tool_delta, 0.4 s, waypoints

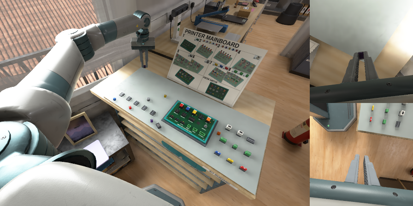R 432 337 30, 0 100 0, 58 0 81, 13. L -66 512 727, -1 100 1, -100 -1 -3, 15. Base. Camera 1425, 0 78 63, 100 0 0

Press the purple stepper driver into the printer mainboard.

R500500500 L648389486501500530485 B500500500
